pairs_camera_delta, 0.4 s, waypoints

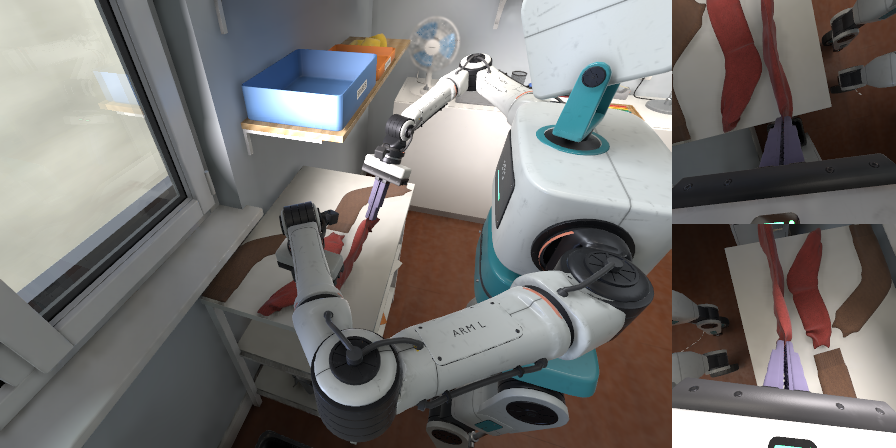R 105 -27 981, -25 89 38, -74 -43 51, 3. L -42 171 764, 7 68 73, 91 26 -33, 3. Base. Camera 1545, -2 -75 -66

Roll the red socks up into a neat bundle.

R: position x=-22 y=+11 z=-1 rotation rx=-1.3 ry=+3.1 rz=+4.3 grip=-2 | L: position x=-46 y=+5 z=+11 rotation rx=-1.5 ry=+2.8 rz=+3.4 grip=-3 | base forward=+0 left=+0 turn_left=+0.0
